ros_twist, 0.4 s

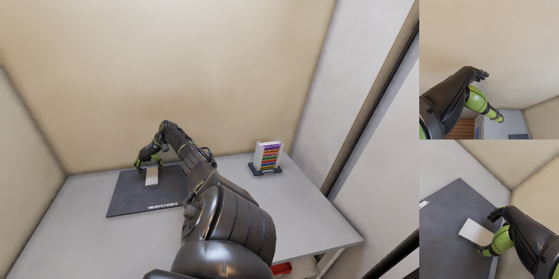R 430 -654 866, 1 1 -100, 91 40 2, 73, tips 15 3 124, 24 91 125, 6 91 126, -10 40 66, -22 39 60. L 433 44 1546, 43 -68 -59, -80 -59 10, 96, tips 15 12 123, 21 -106 124, 4 -106 125, -13 -107 122, -28 -104 102. Base. Head -79 33. Camera 39 -90 1448, 16 -82 -55, -98 -19 0

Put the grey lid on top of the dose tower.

right_twist: {linear: {x: 0.001, y: -0.002, z: -0.012}, angular: {x: 0.00, y: 0.00, z: 0.02}}
right_gripper: {position: 0.073}
right_thumb: {thumb_x: 0.000, thumb_y: 0.000, thumb_z: 0.000}
right_index: {index_x: 0.000, index_y: 0.000, index_z: 0.000}
right_middle: {middle_x: 0.000, middle_y: 0.000, middle_z: 0.000}
right_ring: {ring_x: 0.000, ring_y: 0.000, ring_z: 0.000}
right_little: {little_x: 0.000, little_y: 0.000, little_z: 0.000}
left_twist: {linear: {x: 0.000, y: 0.000, z: 0.000}, angular: {x: 0.00, y: 0.00, z: 0.00}}
left_gripper: {position: 0.096}
left_thumb: {thumb_x: 0.000, thumb_y: 0.000, thumb_z: 0.000}
left_index: {index_x: 0.000, index_y: 0.000, index_z: 0.000}
left_middle: {middle_x: 0.000, middle_y: 0.000, middle_z: 0.000}
left_ring: {ring_x: 0.000, ring_y: 0.000, ring_z: 0.000}
left_little: {little_x: 0.000, little_y: 0.000, little_z: 0.000}
cmd_vel: {linear: {x: 0.000, y: 0.000}, angular: {z: 0.000}}
head: {pan: 0.00, tilt: 0.00}
